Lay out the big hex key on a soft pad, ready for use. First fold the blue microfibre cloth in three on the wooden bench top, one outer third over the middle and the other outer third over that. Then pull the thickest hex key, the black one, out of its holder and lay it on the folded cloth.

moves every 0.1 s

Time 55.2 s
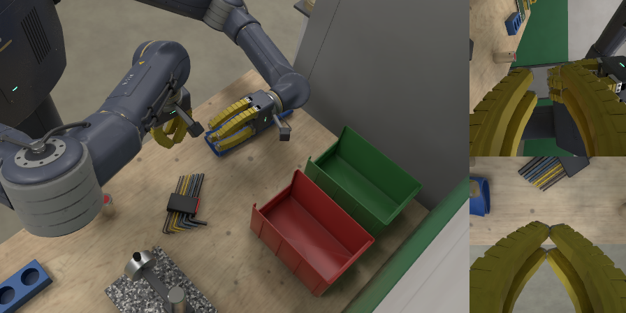C559 R474715392500600499420500440000e449627315 L499714393420500440500400500027e503716503

hold
R502507494500508500540 L515499500
R505514488500516500540 L529499501
R508517483500519500540 L530498500
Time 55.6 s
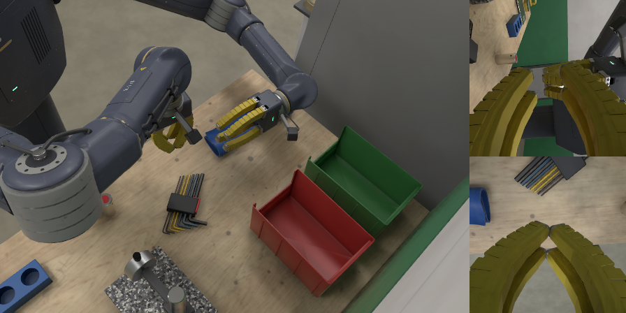C559 R475718389500600499414500450005e448630313 L506714393420500440500400500027e504714500

R508518482500519500540 L523499500
R508519481500519500540 L513499500
R507521480500519500540
R507520480500519499540
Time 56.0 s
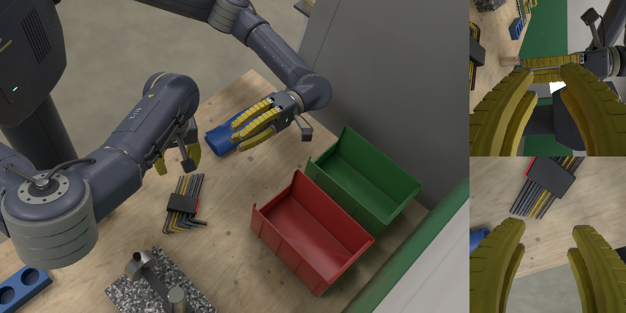C559 R478726381499600500403499477057e447637307 L512714393420500440500400500027e506712497

R507519481500519499540
R508518482500519500529
R506517484500518500500
R506515486500519499500
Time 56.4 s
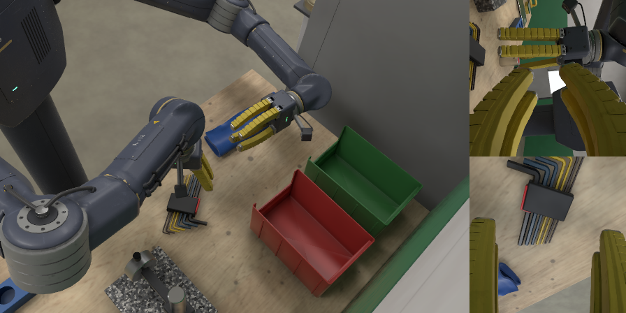C559 R481734373500600500400500505101e444644302 L512714393420500440500400500027e506712497

R505512489500518500500
R503507494500511500500
hold
hold
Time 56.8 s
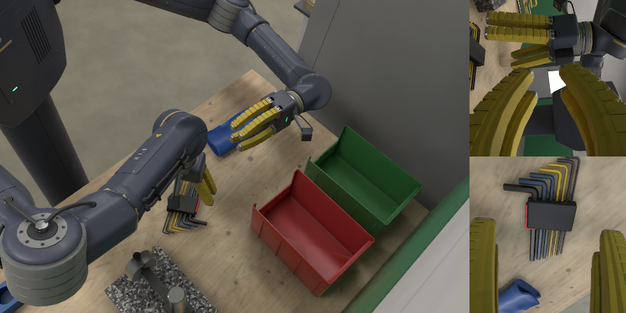C559 R482738370500600500403500523101e443648299 L512714393420500440500400500027e506712497

hold
R500517500
R499534501
R499538501
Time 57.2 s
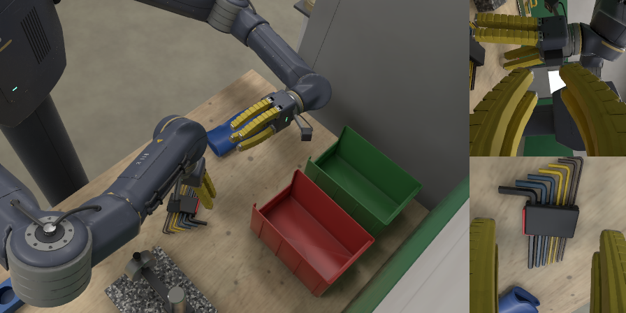C559 R482745370500600500403500522101e445653300 L512714393420500440500400500027e506712497

R499531502
R500524502
R501518501
R500509501
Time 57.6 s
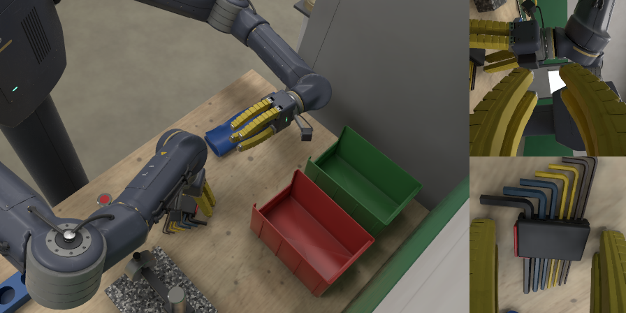C559 R482756371499600500403499522101e447661301 L512714393420500440500400500027e506712497

R500503500500500500460
R500500500500500500460
R500500500500500500460
hold
